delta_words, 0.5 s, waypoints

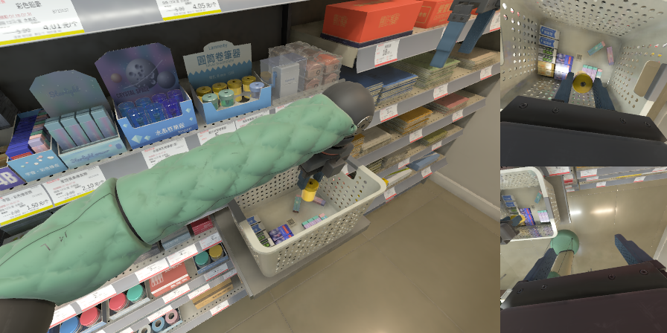R 391 157 469, 0 100 0, 82 0 58, 110. L 123 393 362, -9 98 18, 89 0 46, 37. Camera 1533, -3 69 73, 100 5 0

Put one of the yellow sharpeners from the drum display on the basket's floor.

R right 0 tipaway 0 L left 36 down 72 away 91 tipaway 1 close 1
